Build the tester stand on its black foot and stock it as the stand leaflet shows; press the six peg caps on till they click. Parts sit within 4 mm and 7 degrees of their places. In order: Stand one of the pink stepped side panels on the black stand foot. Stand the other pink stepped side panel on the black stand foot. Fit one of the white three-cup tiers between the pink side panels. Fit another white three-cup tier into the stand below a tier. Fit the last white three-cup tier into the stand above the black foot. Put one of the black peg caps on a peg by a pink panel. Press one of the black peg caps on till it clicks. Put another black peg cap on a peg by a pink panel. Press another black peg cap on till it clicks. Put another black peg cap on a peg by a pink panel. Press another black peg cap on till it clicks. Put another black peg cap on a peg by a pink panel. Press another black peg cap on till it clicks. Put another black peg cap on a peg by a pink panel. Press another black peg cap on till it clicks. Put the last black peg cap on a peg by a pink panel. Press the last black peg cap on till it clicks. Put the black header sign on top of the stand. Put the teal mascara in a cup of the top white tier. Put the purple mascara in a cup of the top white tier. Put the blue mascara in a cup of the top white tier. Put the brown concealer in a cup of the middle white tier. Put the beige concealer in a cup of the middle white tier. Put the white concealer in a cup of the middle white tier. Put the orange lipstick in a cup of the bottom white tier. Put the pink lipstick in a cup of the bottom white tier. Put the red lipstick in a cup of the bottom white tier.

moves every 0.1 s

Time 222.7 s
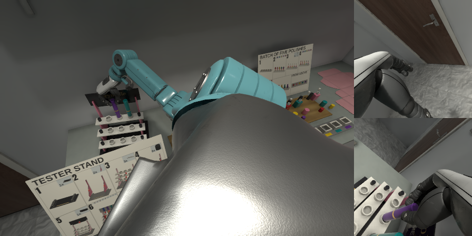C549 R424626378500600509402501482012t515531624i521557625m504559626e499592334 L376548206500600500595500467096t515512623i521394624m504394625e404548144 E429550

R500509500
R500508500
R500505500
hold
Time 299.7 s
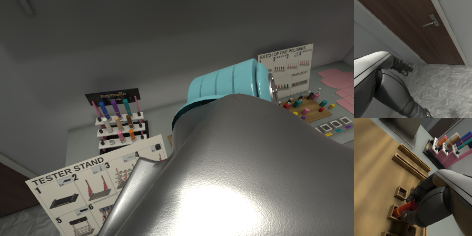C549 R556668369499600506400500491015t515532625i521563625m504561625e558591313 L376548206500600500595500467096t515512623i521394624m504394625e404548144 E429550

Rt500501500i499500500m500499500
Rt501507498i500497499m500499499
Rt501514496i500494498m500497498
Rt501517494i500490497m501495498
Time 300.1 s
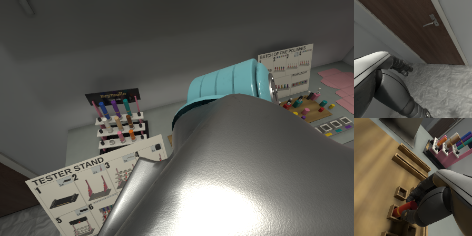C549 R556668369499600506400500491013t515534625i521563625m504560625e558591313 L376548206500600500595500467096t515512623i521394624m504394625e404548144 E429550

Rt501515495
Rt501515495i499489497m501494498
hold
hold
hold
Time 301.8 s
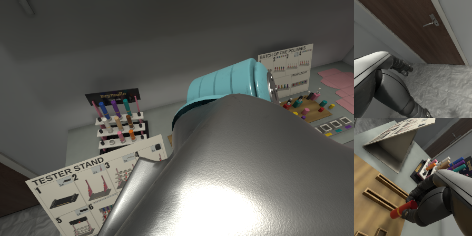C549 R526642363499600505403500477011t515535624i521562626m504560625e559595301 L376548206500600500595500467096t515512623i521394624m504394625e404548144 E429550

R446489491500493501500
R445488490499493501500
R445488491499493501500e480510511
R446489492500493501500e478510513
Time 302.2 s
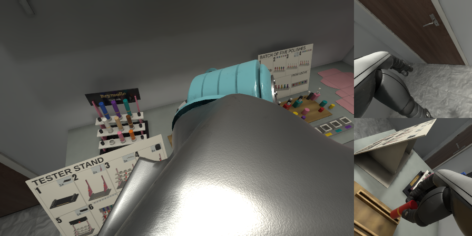C549 R503637360498600505406500467011t515535624i521562626m504560625e552598304 L376548206500600500595500467096t515512623i521394624m504394625e404548144 E429550

R445492491500493501500e477509514
R444494489500493501500e475508514
R443494489500493501500
R443494489499493501500
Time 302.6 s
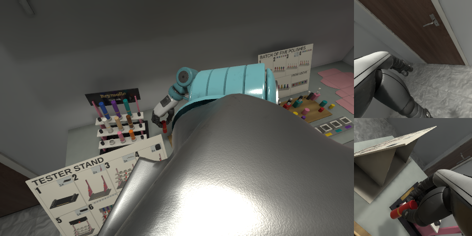C549 R476634355497600504410499456011t515535624i521562626m504560625e538602312 L376548206500600500595500467096t515512623i521394624m504394625e404548144 E429550

R443495489499493501500
R443496489500493501500
R444499489500493501500e462504513
R445503489500493501500e459503511
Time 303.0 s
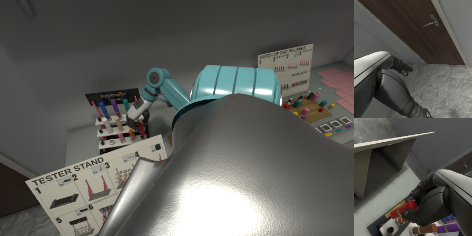C549 R452634350496600503415499447011t515535624i521562626m504560625e523604319 L376548206500600500595500467096t515512623i521394624m504394625e404548144 E429550

R444508490500493501500e458501509
R444512491500493501500e457498508
R447516493500493501500e457496506
R450519497500494501500e457494505
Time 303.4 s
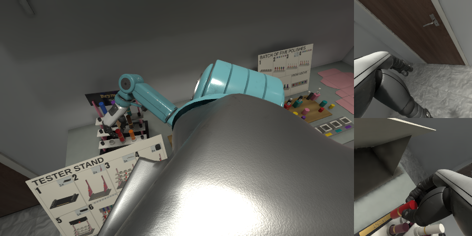C549 R432639347496600503420498440011t515535624i521562626m504560625e509603321 L376548206500600500595500467096t515512623i521394624m504394625e404548144 E429550

R454523505500494501500
R459525511500495501500
R472521515
R486514515500499501500
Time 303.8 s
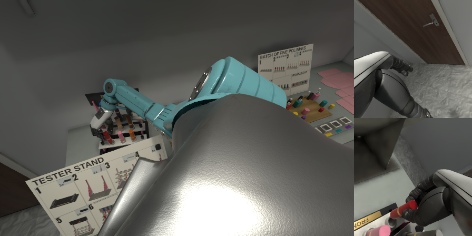C549 R417648352496600502424498435011t515535624i521562626m504560625e492597325 L376548206500600500595500467096t515512623i521394624m504394625e404548144 E429550

R496507510
hold
hold
hold
R500503502499500501500
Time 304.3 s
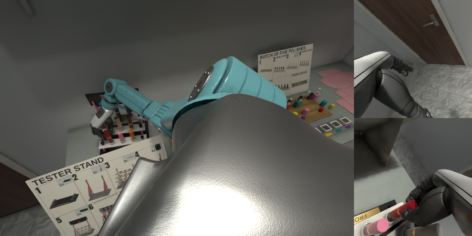C549 R417649354495600502424497435011t515535624i521562626m504560625e489595327 L376548206500600500595500467096t515512623i521394624m504394625e404548144 E429550

R500506503498500501500
R500506503
R500504502t502514495i499489496m500494497
R500504501
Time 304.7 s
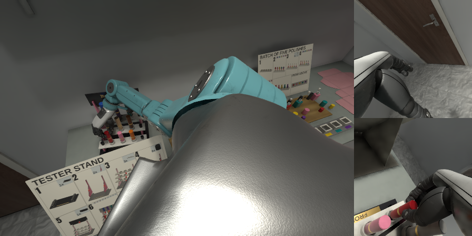C549 R417651355494600500424495435011t515535624i521562626m504560625e488594327 L376548206500600500595500467096t515512623i521394624m504394625e404548144 E429550

R501505500
R500507500
R500510500
R500508500
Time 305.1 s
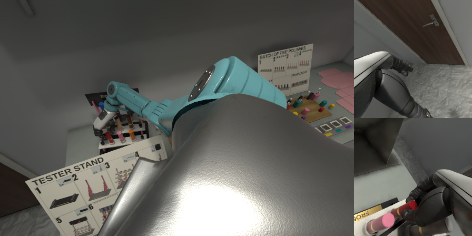C549 R417654355494600500424496435011t516534624i521562625m504559625e487594327 L376548206500600500595500467096t515512623i521394624m504394625e404548144 E429550

R500505500
R499502500
hold
hold
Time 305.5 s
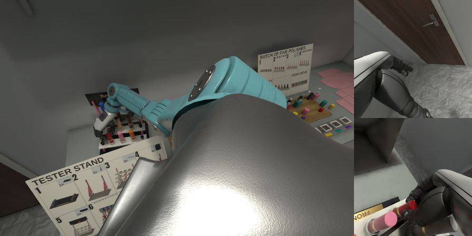C549 R416655355494600500424496435011t516534624i521562625m504559625e486593327 L376548206500600500595500467096t515512623i521394624m504394625e404548144 E429550

hold
Rt501507498i500495498m500497499
Rt499500500i500499500m500499500
Rt500499500i500501500m500501500
Rt500499500i500502500m500502500
Rt500498500i500502500m500503500
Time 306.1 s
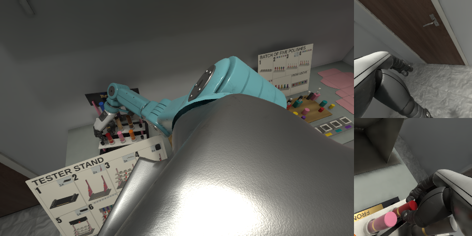C549 R416655355494600500424496435015t516532625i521564625m504561625e486593327 L376548206500600500595500467096t515512623i521394624m504394625e404548144 E429550

Rt500498500i500503500m500503500
Rt500491500i500508500m500509500
Ri500507500
Ri500504500
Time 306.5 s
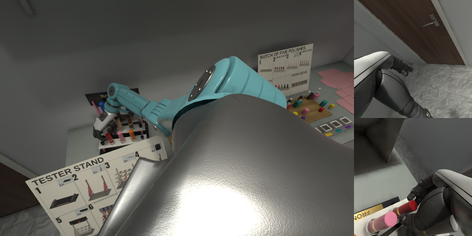C549 R416656355494600500424496435031t516524625i521571625m504569625e486593327 L376548206500600500595500467096t515512623i521394624m504394625e404548144 E429550

hold
hold
hold
R500497500
R500490500
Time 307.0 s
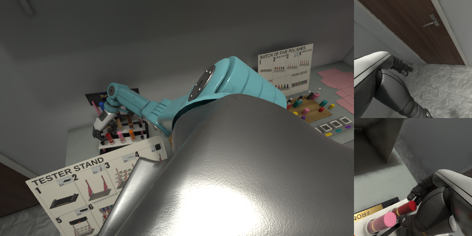C549 R416655355494600500424496435033t515523624i521571625m504570625e487593327 L376548206500600500595500467096t515512623i521394624m504394625e404548144 E429550

R502481501
R503474502
R509471502499500500500
R518471504
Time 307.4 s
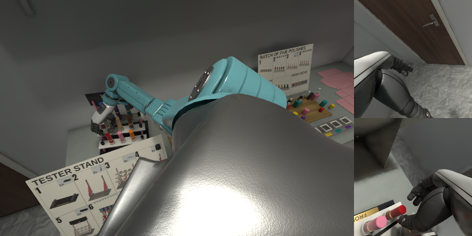C549 R419644355494600500424495435033t515523624i521571625m504570625e491594328 L376548206500600500595500467096t515512623i521394624m504394625e404548144 E429550

R527475506
R534479507
R539483508
R544485510
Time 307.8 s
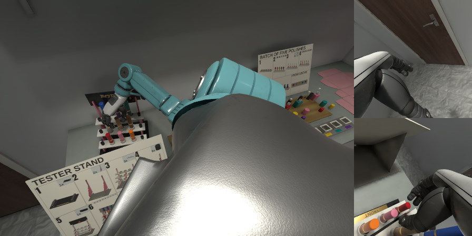C549 R434635359494600500424495435033t515523624i521571625m504570625e503596330 L376548206500600500595500467096t515512623i521394624m504394625e404548144 E429550

R549487511e534503501
R552489511
R553491511
R553492511e543492504
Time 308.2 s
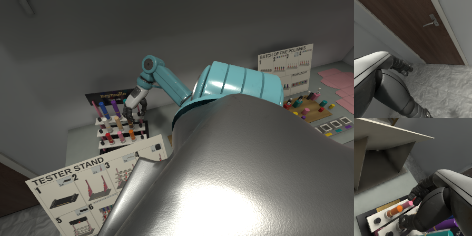C549 R456630363493600500424495435033t515523624i521571625m504570625e518597330 L376548206500600500594500467096t515512623i521394624m504394625e404548144 E429550

R552494511e544489504
R551497510e544486503
R542503509e534489500
R528509507
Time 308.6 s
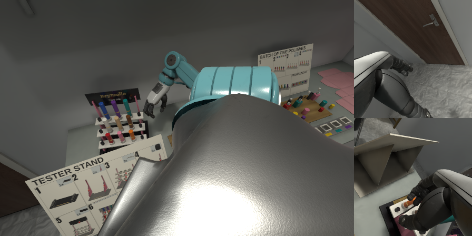C549 R475630367493600500424495435033t515523624i521571625m504570625e535592331 L376548206500600500594500467096t515512623i521394624m504394625e403548144 E429550

R515511504
R506506501
hold
hold
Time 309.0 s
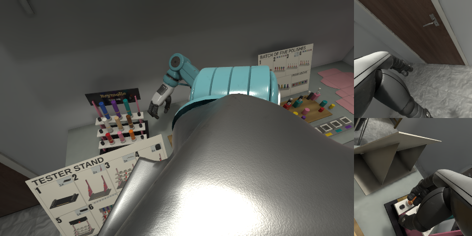C549 R478632368494600500424495435033t515523624i521571625m504570625e538592330 L376548206500600500595500467096t515512623i521394624m504394625e404548144 E429550

hold
hold
hold
hold
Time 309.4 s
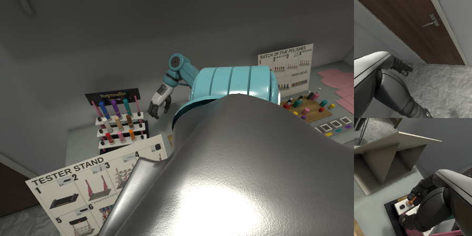C549 R478632368494600500424495435033t515523624i521571625m504570625e538592330 L376548206500600500595500467096t515512623i521394624m504394625e404548144 E429550

hold
hold
hold
hold
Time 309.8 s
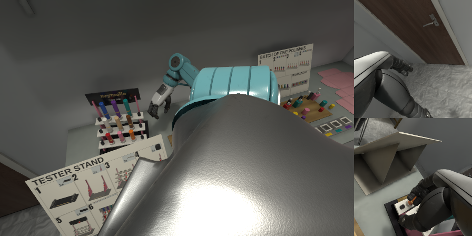C549 R478632368494600500424495435033t515523624i521571625m504570625e537592330 L376548206500600500595500467096t515512623i521394624m504394625e404548144 E429550

done
